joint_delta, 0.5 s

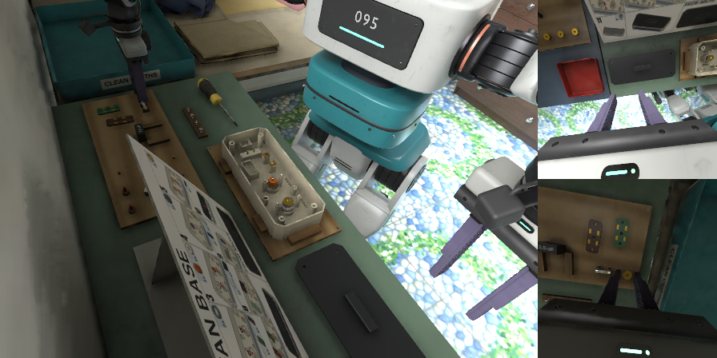R joints 84 87 -89 108 -92 85 -140, 375 -461 12, 0 0 -100, -33 -94 0, 31. L joints 114 64 -94 98 103 -106 16, 438 360 189, 0 0 -100, -33 -94 0, 50. Torso joints 283. Base. Camera 765 289 583, -54 -40 -74, -67 74 9

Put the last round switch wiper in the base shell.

R499500501500500499500469
